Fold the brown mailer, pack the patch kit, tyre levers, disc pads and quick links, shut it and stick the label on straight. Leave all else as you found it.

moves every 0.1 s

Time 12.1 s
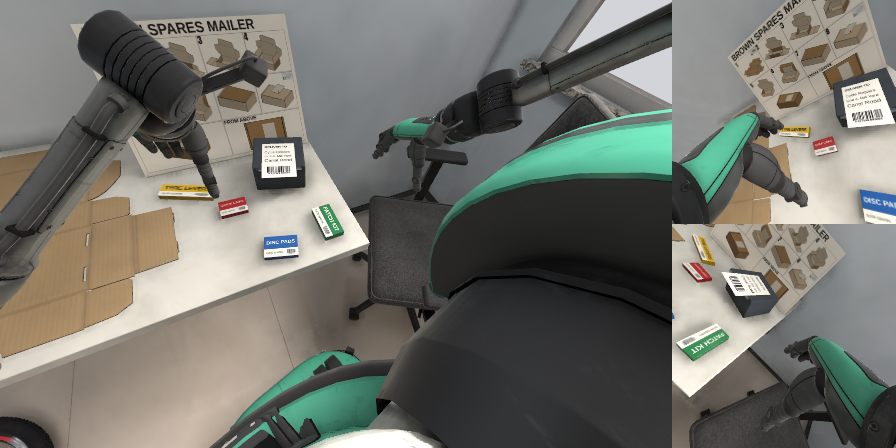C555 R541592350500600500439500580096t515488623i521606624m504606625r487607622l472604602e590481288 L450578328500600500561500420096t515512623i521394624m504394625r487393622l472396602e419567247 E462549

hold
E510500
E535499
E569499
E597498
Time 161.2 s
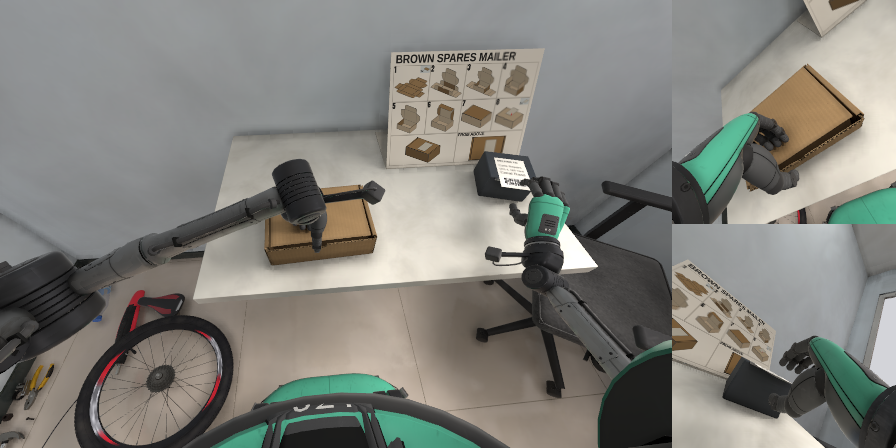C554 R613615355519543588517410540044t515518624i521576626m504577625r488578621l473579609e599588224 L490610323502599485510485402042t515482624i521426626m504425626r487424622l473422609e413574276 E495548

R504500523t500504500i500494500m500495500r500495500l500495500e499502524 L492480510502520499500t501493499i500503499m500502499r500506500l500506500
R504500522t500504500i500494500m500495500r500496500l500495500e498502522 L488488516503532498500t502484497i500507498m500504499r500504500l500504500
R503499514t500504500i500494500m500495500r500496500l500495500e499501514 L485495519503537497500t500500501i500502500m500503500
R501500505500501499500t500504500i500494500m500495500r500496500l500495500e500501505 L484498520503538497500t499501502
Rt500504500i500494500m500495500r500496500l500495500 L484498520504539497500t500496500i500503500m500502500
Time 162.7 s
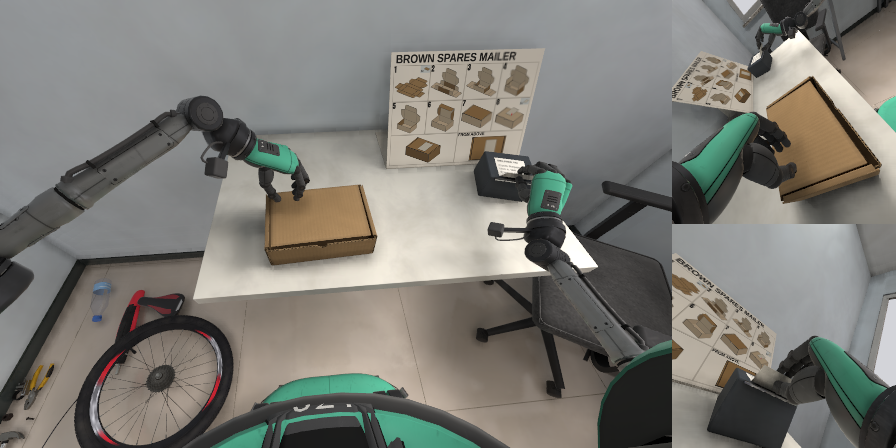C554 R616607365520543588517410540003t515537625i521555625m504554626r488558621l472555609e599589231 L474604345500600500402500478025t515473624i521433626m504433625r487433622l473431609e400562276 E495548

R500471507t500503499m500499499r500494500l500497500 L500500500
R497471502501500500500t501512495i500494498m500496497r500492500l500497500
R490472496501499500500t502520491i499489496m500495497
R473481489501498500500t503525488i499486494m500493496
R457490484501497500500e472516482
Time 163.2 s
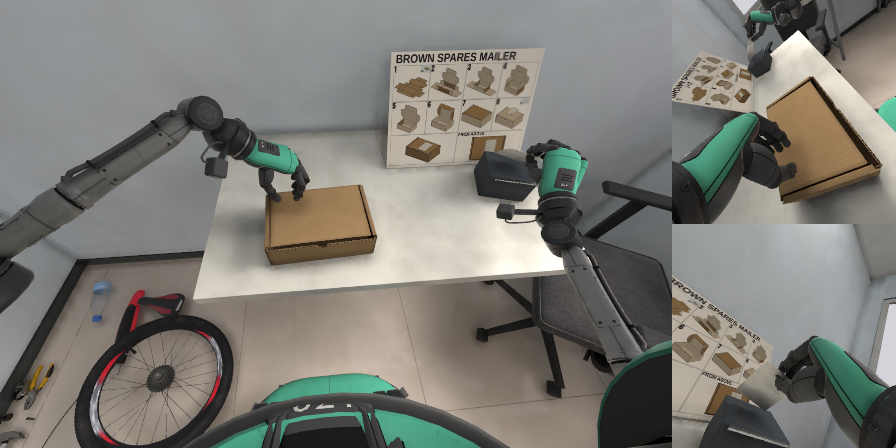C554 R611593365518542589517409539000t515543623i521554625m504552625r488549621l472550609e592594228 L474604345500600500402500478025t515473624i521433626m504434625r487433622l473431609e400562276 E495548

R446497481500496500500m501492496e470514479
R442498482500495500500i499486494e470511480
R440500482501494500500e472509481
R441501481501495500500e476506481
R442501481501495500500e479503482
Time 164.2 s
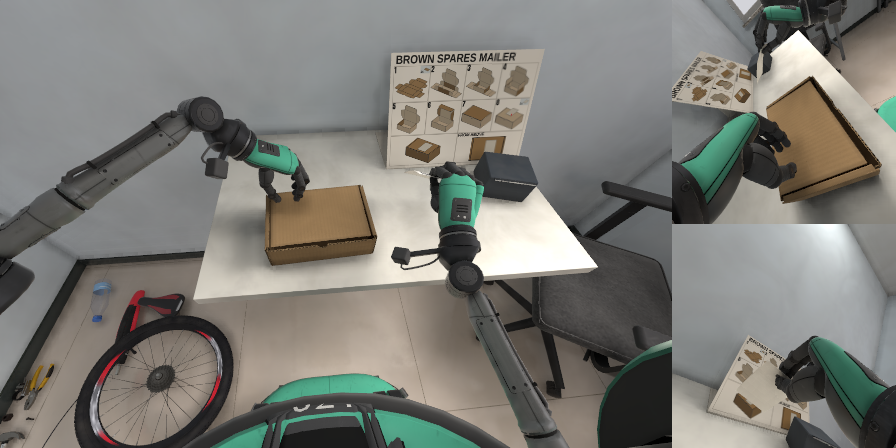C554 R549593346504541591509409540000t516543623i520554625m505552625r488549621l472550609e570600211 L474604345500600500402500478025t515473624i521433626m504434625r487433622l473431609e401562276 E495548

R442500482501494500500e500500500
R441500481500495500500e496502501
R442500481500495500500e498503506
R442501481501494500500e495503507
R443502481501494500500e496504512
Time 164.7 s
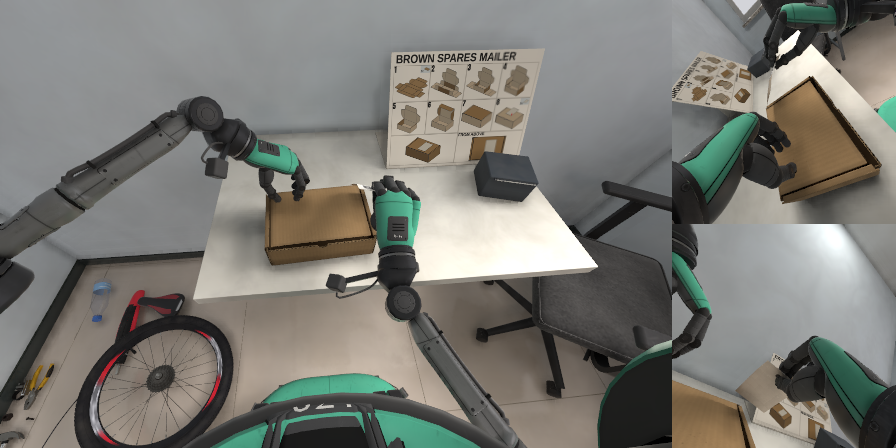C554 R518593336496539592505408540000t516543623i520554625m505552625r488549621l472550609e568601212 L474604345500600500402500478025t515473624i521433626m504434625r487433622l473431609e401562276 E495548

R444502482501495500500e493505514
R454508485500495500500e498505518
R468512490e500503516
R484510495500498500500
R495504498
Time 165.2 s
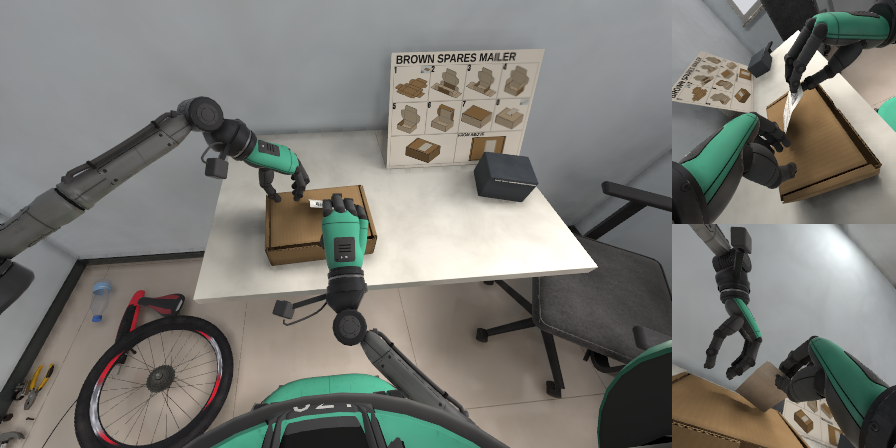C554 R497597330490539592503408539000t516543623i520554625m505552625r488549621l472550609e566603220 L474604345500600500402500478025t515473624i521433626m504434625r487433622l473431609e401562276 E495548

hold
R500500500
R500499501500499499500
R499499504503497494500t501521490i500485493
R498499508506494489500
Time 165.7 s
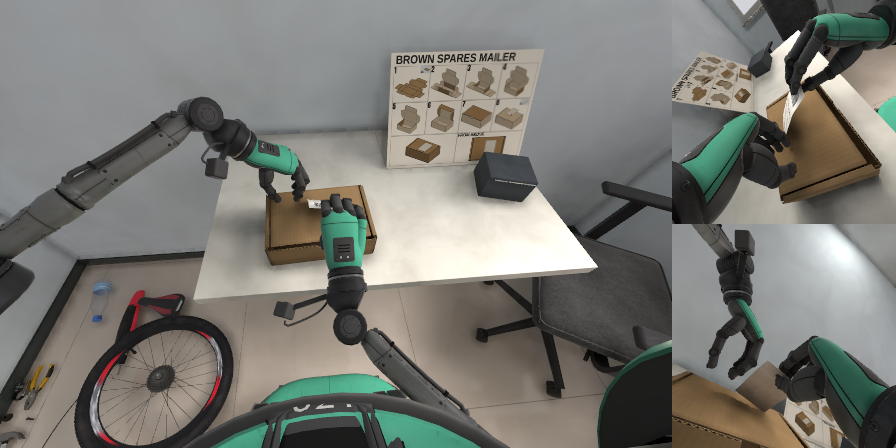C554 R497597330489538592499407538000t516543623i521554625m505552625r488549621l472550609e567603221 L474604345500600500402500478025t515473624i521433626m504434625r487433622l473431609e401562276 E495548

R498501511507493488500
R499503512506495491500
R499507508504497494500i497487494m500491495
R499509502502498497500
R500509497
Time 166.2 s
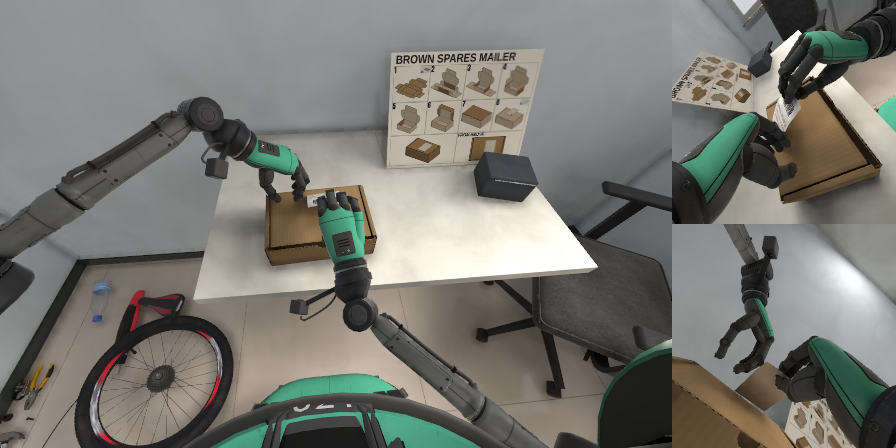C554 R496599335487531594482406529000t515543623i520554625m504552625r488549621l472550609e572602228 L474604345500600500402500478025t515473624i521433626m504434625r487433622l473431609e401562276 E495548

R501510493
R501511492498500500500t502520490i500485493
R501510493498500499500
R501510494498500499500
R501511495
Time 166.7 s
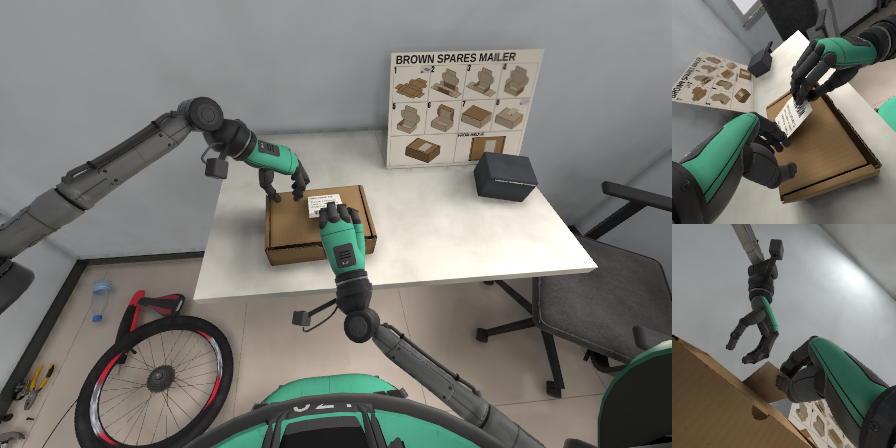C554 R496605331487533593481407531000t515543623i518553624m504552624r488549621l472550609e574602226 L474604345500600500402500478025t515473624i521433626m504434625r487433622l473431609e401562276 E495548

R500511496498500500500
R500510497498500500500
R500506499
R500502500499500500500
hold
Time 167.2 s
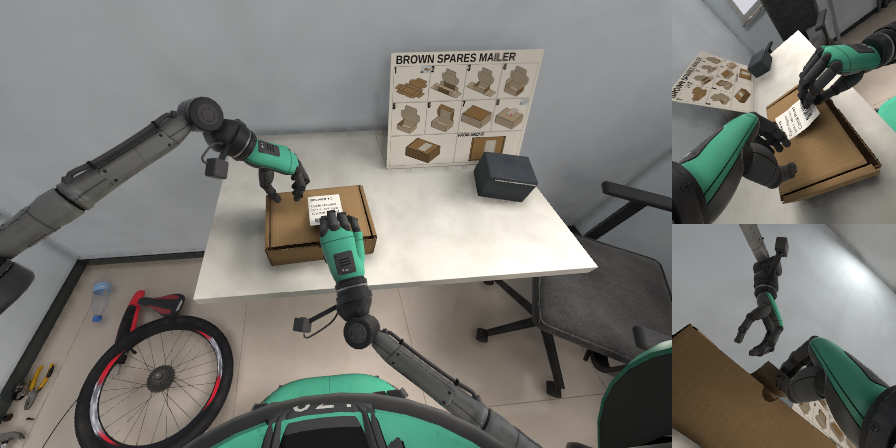C554 R496609330487536593481407533000t515543623i518553624m504552624r488549621l472550609e574602226 L474604345500600500402500478025t515473624i521433626m504434625r487433622l473431609e401562276 E495548

hold
L512501502500499500500
L525502504500498499500
L532502505500498499500
Rt501520491i502485493 L531502506500498499500
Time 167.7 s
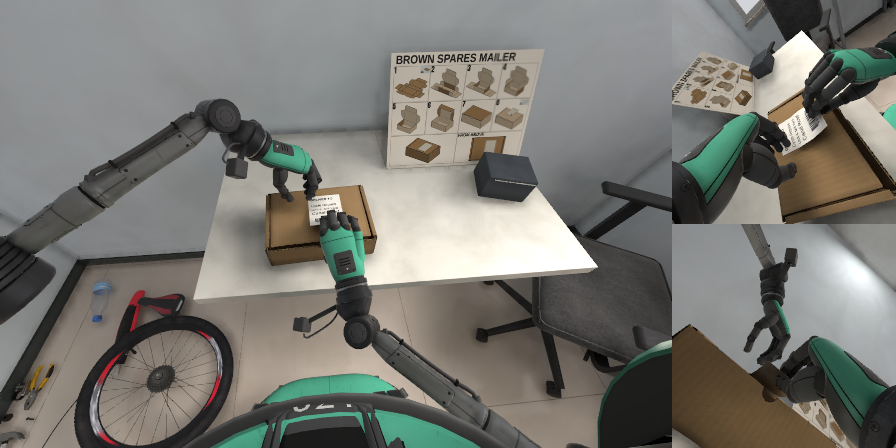C554 R496609330487536592481408533000t515543623i518553624m504552624r488549621l472550609e574602225 L482605347501600500403501476025t515473624i521433626m504434625r487433622l473431609e406563279 E495548

L530503505500498499500
L527505504501498499500
Ri498487494 L518511503
L509516501
L503517500
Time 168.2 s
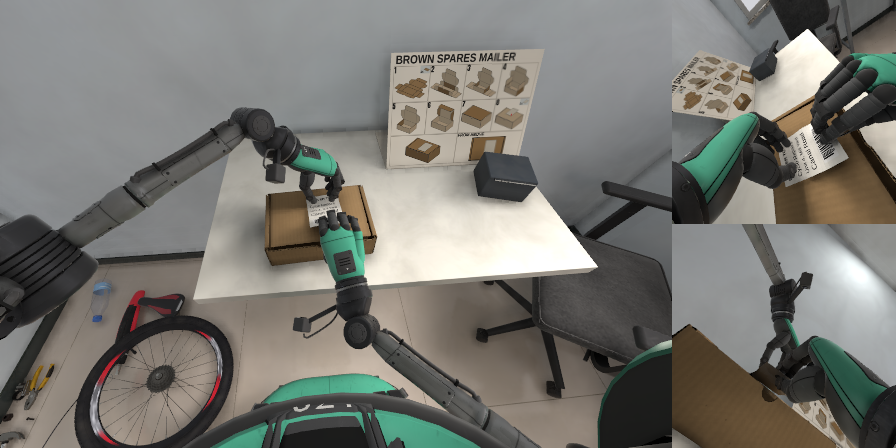C554 R496609330487536592481408533000t515543623i521553624m504552625r488549621l472550609e574602225 L494610348502600500404502474025t515473624i521433626m504434625r487433622l473431609e413566282 E495548

L501514500
L500508500
hold
Lm500499500
hold
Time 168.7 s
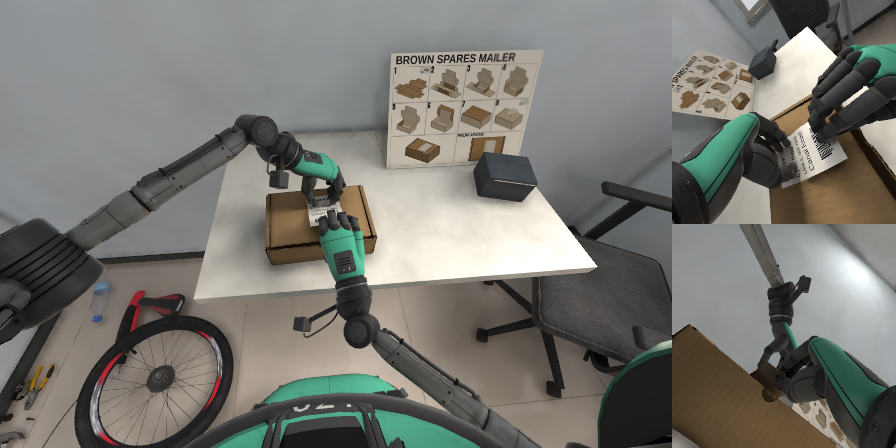C554 R496609331487536592481408533000t515543623i521553624m504552625r488549621l472550609e574602226 L494612349502600501404502473025t515474624i521434626m504434625r487433622l473431609e414567282 E495548

Rt501515494i500489496m500493497 Lt499499500
R500498500t500505498i500496499m500498499 Li500499499
R500497501t500499500i499500500m500501500r500501500l500501500
R500497502i499502500m500502500r500502500l500502500
R500496502t500499500i500502500m500502500r500503500l500503500
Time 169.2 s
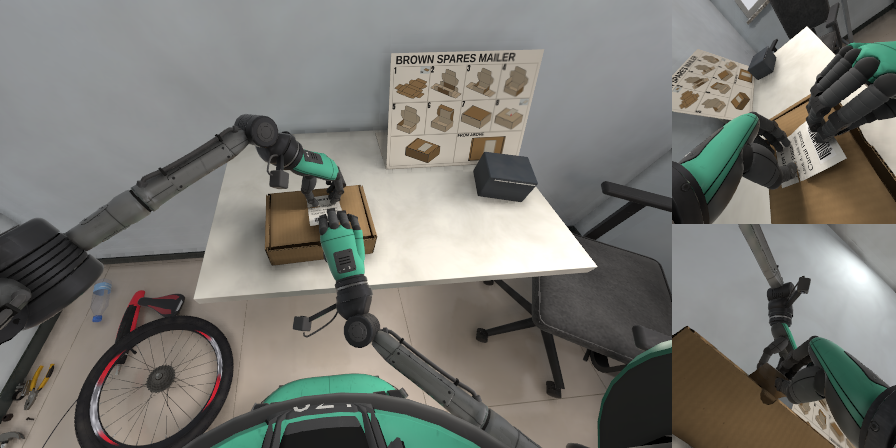C554 R496608331487536592481408533000t515541623i520554625m504553625r488550621l472551609e574602226 L494612349502600501404502474026t515473624i521433625m504433625r487433622l473431609e414567282 E495548

R500496501t500498500i500503500m500503500r500503500l500503500 Lt500494499i500502500m500501500
R500495499t500494500i500506500m500507500r500507500l500506500 Lt501488497i500505499m500503499
R502492491t500491500i500507500m500508500r500511500l500509500 Lt501484496i500507499m500504499
R504489482t500492499e511496488 L500508500t501485496
R511488477t500495499m500503500r500506500l500508500 Lt500495499
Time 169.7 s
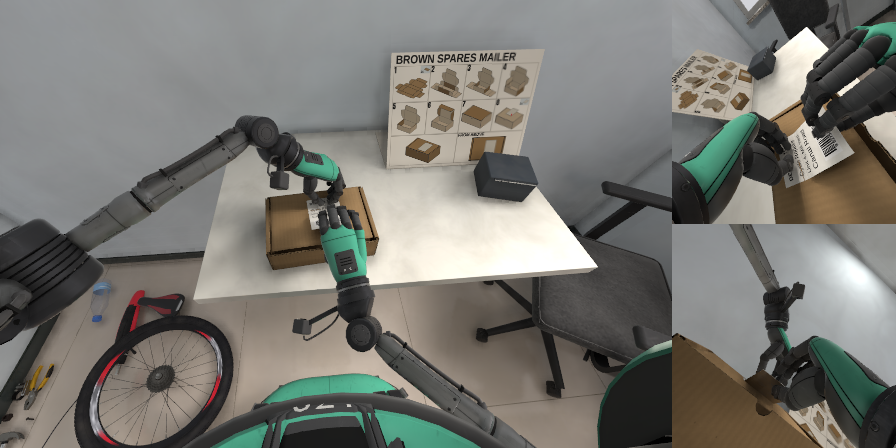C554 R497605327487536592481408533020t515527625i521562625m504562625r488561621l472561609e575601223 L495612348503600501404503474005t516460621i521441623m504439623r487433622l473431609e414567282 E495548

R519488477t499500499 L498506500t499514504i500491503m500494503
R532489480t499503499m500501500 Li500488504m500494503
R544492484t499504499i500501500 L498505499t498514503i500488503m500494502
R551494487t500504500 L499499495t498513503i500491502m500494502e495496499
R553494488 L500492490t498513502i500493501
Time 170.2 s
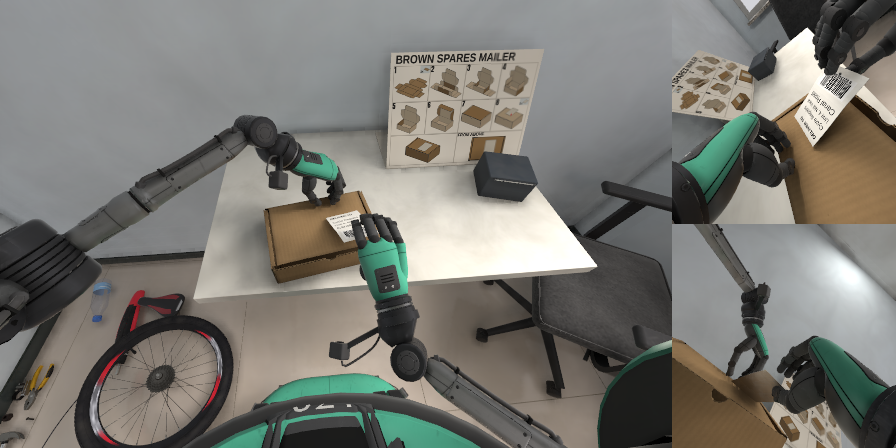C554 R515600317487536592481408533020t515528624i521563625m504563625r488563621l472566609e593590215 L494612348502600501404503474022t515469624i521432626m504432625r487433622l473431609e413566282 E495548

R554493488t500503500e549457498 L502492483t499510502i500498500
R550493488t500502500e544455502 L503497479t500501500i500503499m500502499
R531495492 L502508484t501496499
R511497497t500501501 L500512494t501495499
Rt500500501 L500504497i500502500
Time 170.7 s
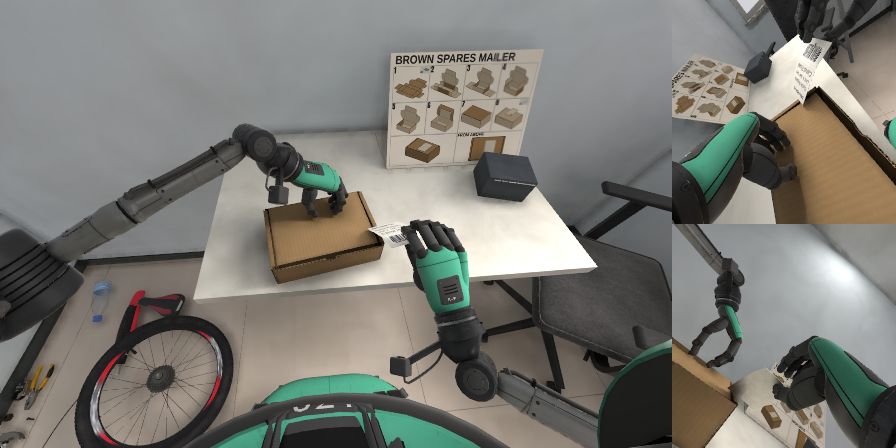C554 R534597312486536592481408533017t515531624i521563625m504563625r488563621l472566609e611574214 L495612341502600501404503473028t515475624i521432625m504433625r487433622l473431609e409567279 E495548

L500494495499500500500i500501500
R501501501 L502491488
R501500500t500499500 L503493482
L502500481
L501505486
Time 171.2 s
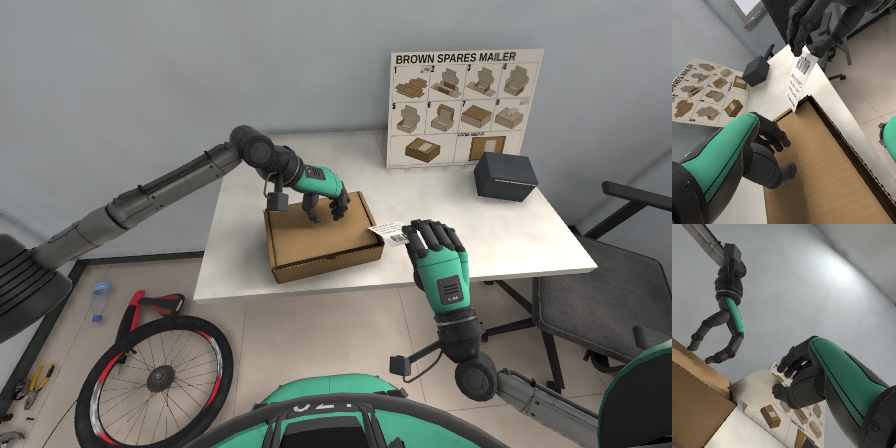C554 R534597312487536592481408533018t515531625i521563625m504563625r488563621l472566609e611574214 L496610334502600501404502473025t515473624i521433625m504433625r487433622l473431609e406567277 E495548

L501511493
L500511498
L497493499
L490477498
L474470496
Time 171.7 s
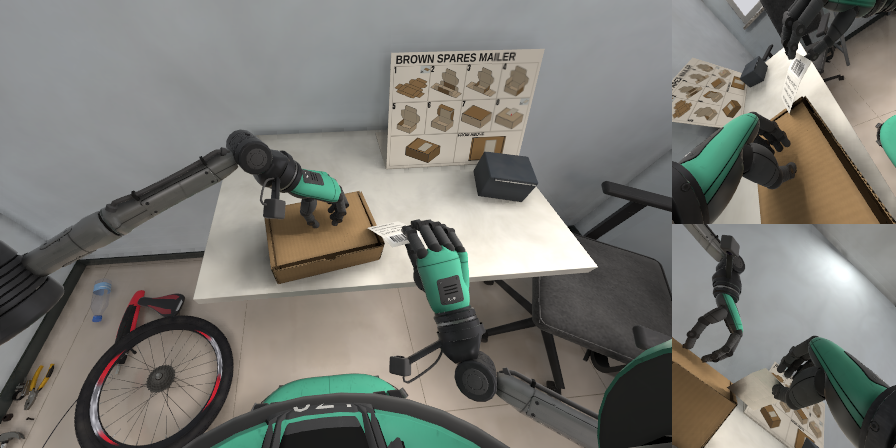C554 R534597312487536592481408533018t515530625i521563625m504563625r488563621l472566609e610574214 L494608332502600501404502473025t515473624i521433625m504433625r487433622l473431609e404567275 E495548

L457475492
Rt500500499 L447481490e463483474
L443483489
L442482489
L441482489
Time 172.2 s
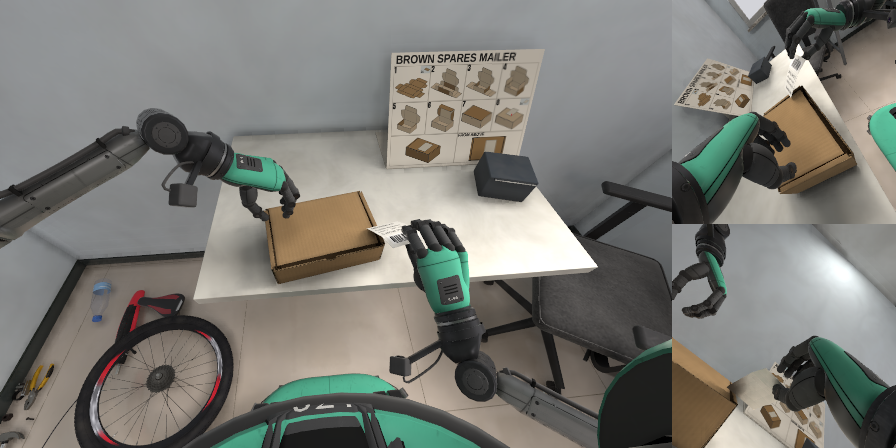C554 R534597312487536592481408533018t515530624i521563625m504563625r488563621l472566609e611574214 L468597327502600501404503473025t515473624i521433625m504433625r487433622l473431609e386558262 E495548

L441482489
L445483490
Rt500500501 L465489494
L487496498
hold
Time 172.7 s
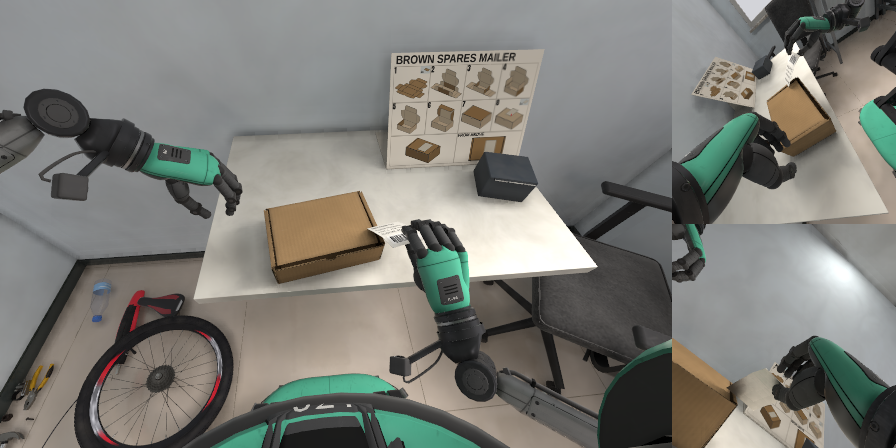C554 R534597312487536592481408533018t515530625i521563625m504563625r488563621l472566609e611574214 L447590324503600501404503473025t515473624i521433625m504433625r487433622l473431609e377551250 E495548

hold
hold
hold
Rt500501500i500497501m500496501r500496500l500495500
hold
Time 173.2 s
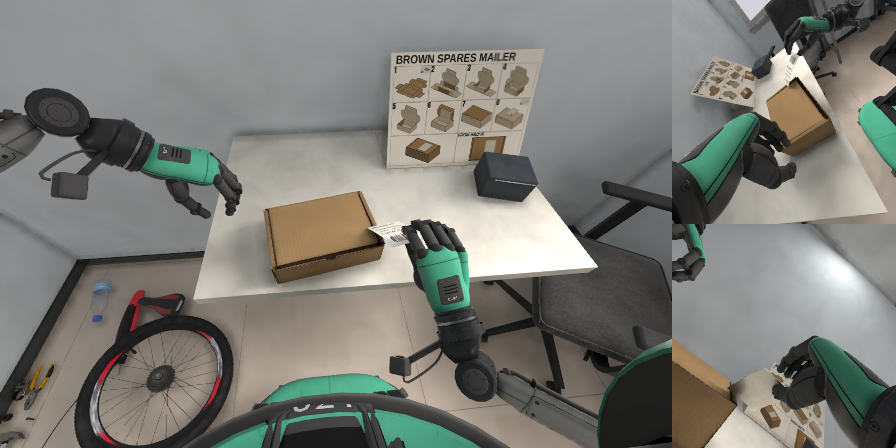C554 R534597312487536592481408533017t515530625i521563625m504562625r488562621l472565609e611574214 L447590324502600501404502473025t515473624i521433625m504433625r487433622l473431609e377551250 E495548

Ri500495500m500495500r500496500l501495500
Ri500493500m500494500r500496500l501495500
Ri500494500m500494500r500496500l500495500
Ri500493500m500494500r500496500l500495500
Rt500504499i500498499m500499499r500494500l500494500
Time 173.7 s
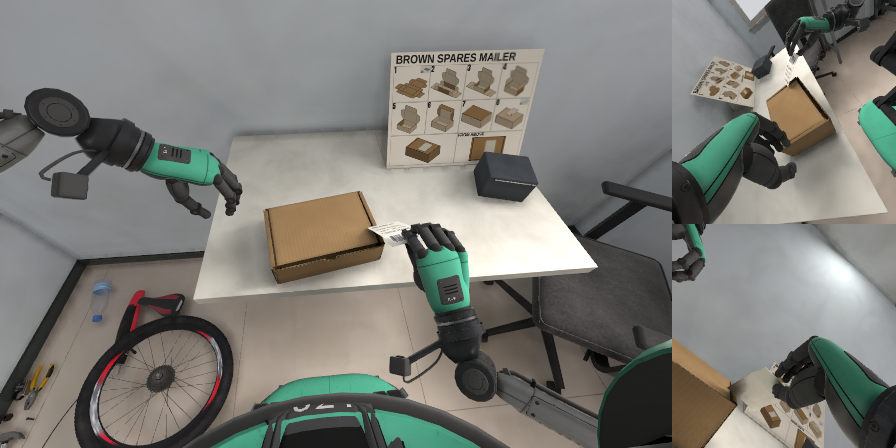C554 R534597312487536592481408533008t515531625i521554626m504553626r488556621l472556609e611574214 L447590324502600501404502473025t515473624i521433625m504433625r487433622l473431609e377551250 E495548

Rt501508498i500497498m500500499r500494500l500495500
R498494501t501511497i500496498m500500499
R495485502t501510497i500496498m500499499
R487483505i500496499m500498499r500498500l500499500
R477489508501501499500m500497499l500499500
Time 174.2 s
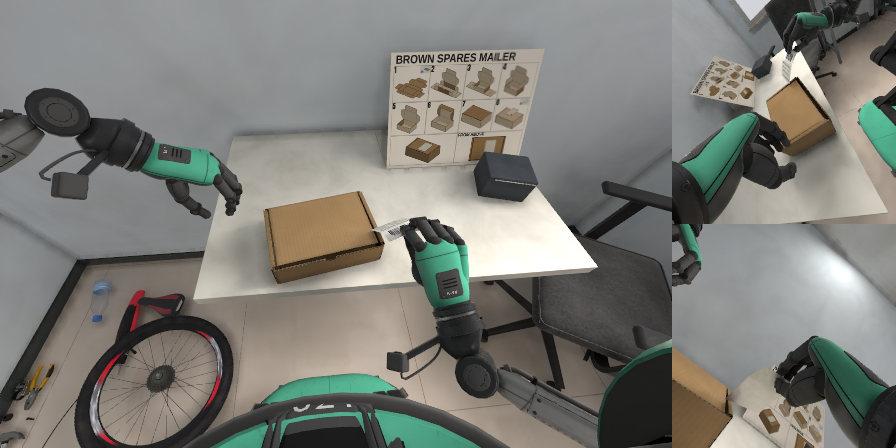C554 R531593314487536592481408533000t516539623i521551625m504553625r488549621l472551609e609575213 L447590324502600501404502473025t515473624i521433625m504433625r487433622l473431609e377551250 E495548

R468496512501502498500 L507503503500499500500
R461500514501502498500t500507498i499495498r500499500l500499500 L520510509500498500500
R458502516501501498500 L530515513500498501500
R457503516501501498500r500499500e457532512 L534516515500497501500e516513524
R457503516500501498500t501507498i500495498l500499500e456528514 L534516514500497501500e517511523
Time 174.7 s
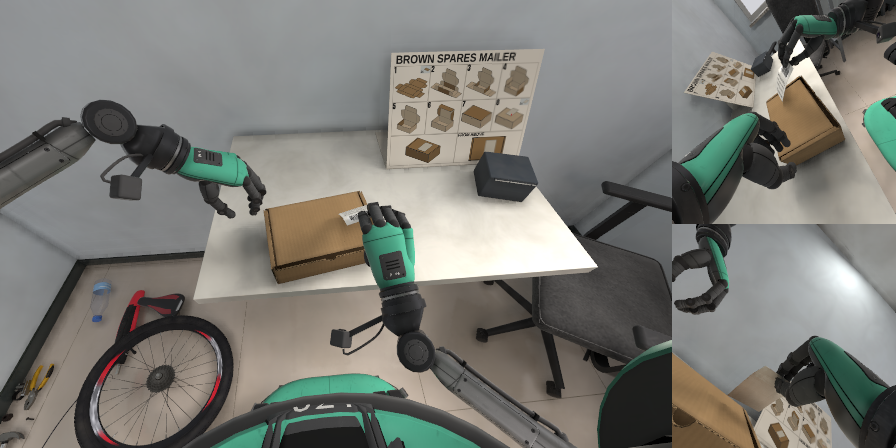C554 R512593321492535594479408532000t515539623i520551625m504552625r488548622l472550609e588594215 L457596328501600500405501470025t515473624i521433625m504433625r487433622l473431609e383556258 E495548

R457503515500501498500 L533516514500497501500
R466502511501501498500 L533516513500497501500
R483501506 L534516513501497500500
R496501501 L528512510501498500500
L515506505
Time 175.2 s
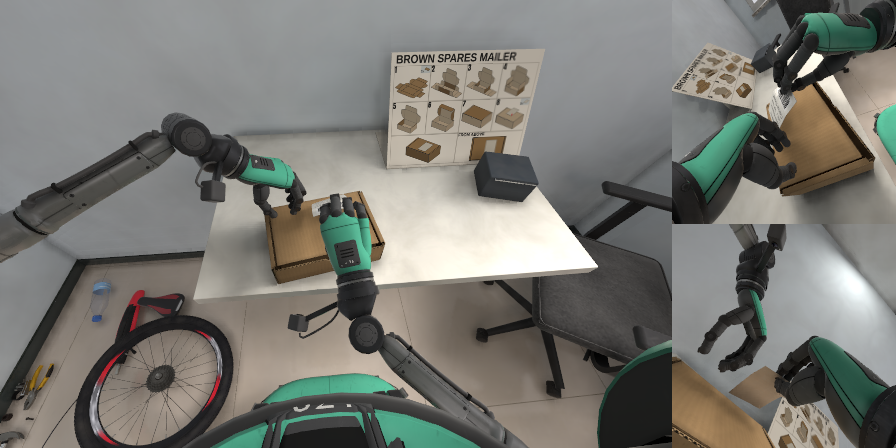C554 R499593326494534594477408532000t515539623i521551625m504552625r488547622l472549609e574601220 L474604335500600499406500466025t515473624i521433625m504433625r487433622l473431609e393562269 E495548

hold
hold
hold
hold
hold
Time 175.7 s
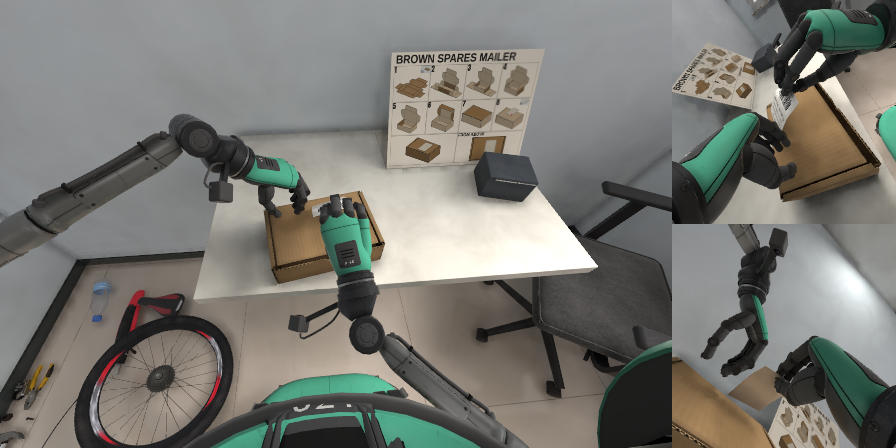C554 R499593326494534594477408532000t515539623i521551625m504552625r488547622l472549609e575601220 L475604335500600500406500466025t515473624i521433625m504433625r487433622l473431609e394562269 E495548

R501501501
hold
hold
hold
R500503500501500506500
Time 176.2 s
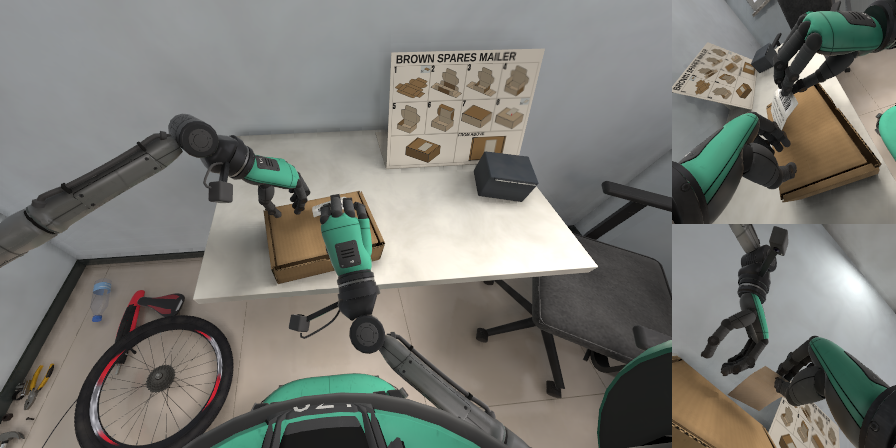C554 R499594326494534594478408532000t515539623i521551625m504552625r488547622l472549609e575601220 L475604335500600500406500466025t515473624i521433625m504433625r487433622l473431609e394562269 E495548

R500506501503500512500
R500509501503500513500
R500510500503500511500
R501510499
R501511497500500502500
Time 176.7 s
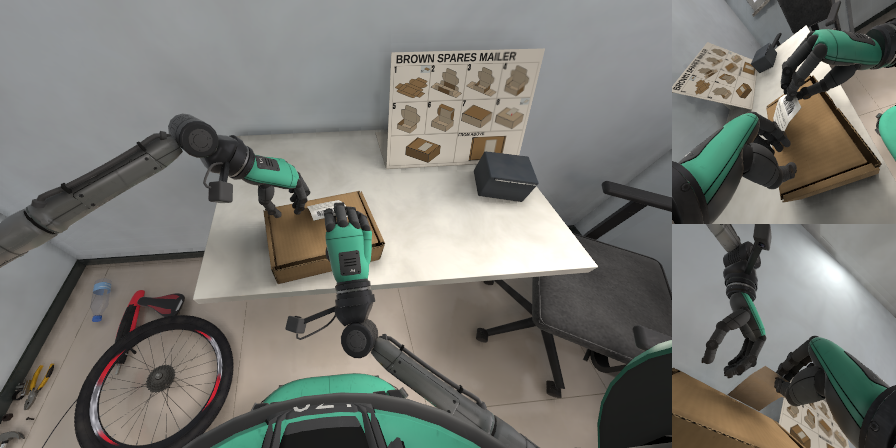C554 R499599326488528595495404527000t515539623i521551625m504552625r488547622l472549609e575601224 L475604335500600500406500466025t515473624i521433625m504433625r487433622l473431609e394562269 E495548

R501511494498500500500
R502511492498500500500
R502512493498500500500
R502513494498500499500
R501512496498500499500
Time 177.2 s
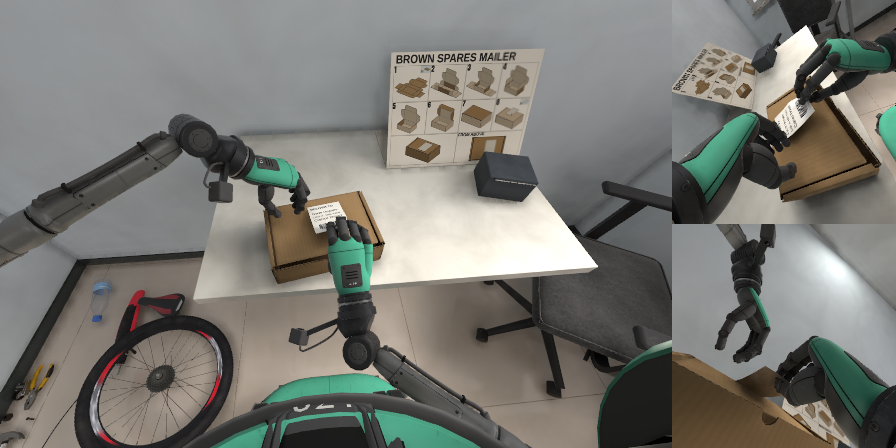C554 R500605323488531594494405531000t515539623i521551625m504552625r488547622l472549609e576601222 L475604335500600500406500466025t515473624i521433625m504433625r487433622l473431609e394562269 E495548

R501511497498500499500
R500507498498500500500i499494498
hold
R500500500
hold
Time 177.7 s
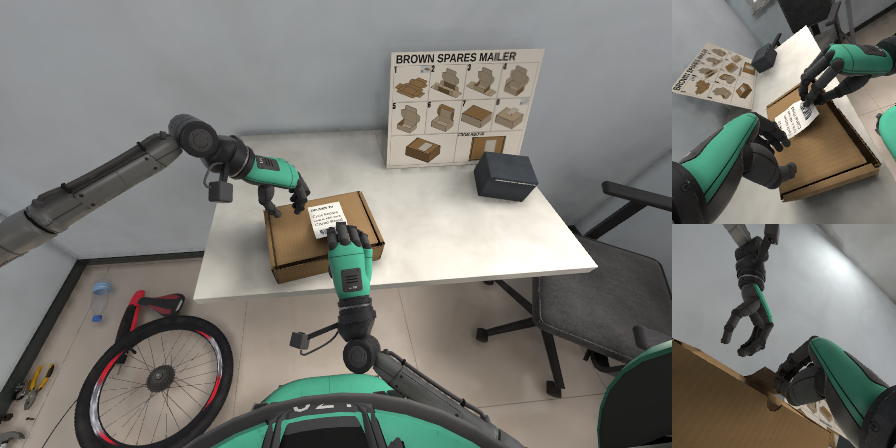C554 R500608323488533594494406533000t515539623i521550625m504552625r488547622l472549609e576600222 L475604335500600500406500466025t515473624i521433625m504433625r487433622l473431609e394562269 E495548

hold
hold
hold
R499499500
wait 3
L512501504500499500500
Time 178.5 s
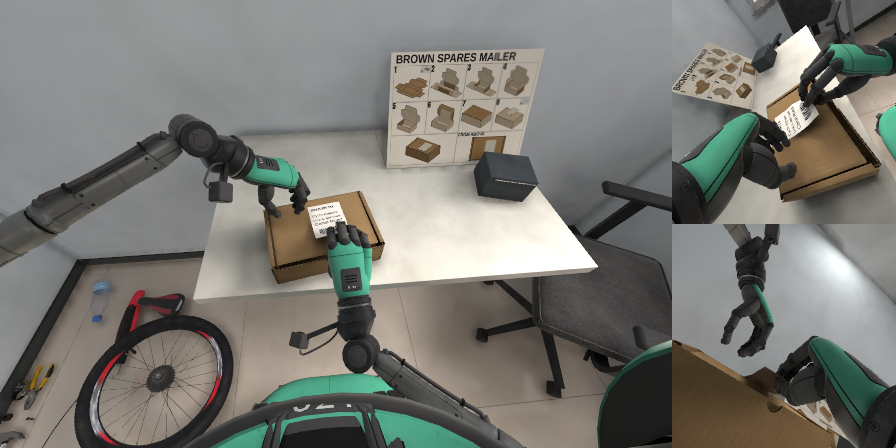C554 R500608323488533594494406533000t515539623i521550625m504552625r488547622l472549609e576600222 L475604335500600500406500466025t515473624i521433625m504433625r487433622l473431609e394562269 E495548

L524502507500498499500
L531502509501498499500
L530502509501498499500
L529502508501498499500
L527504507501498499500
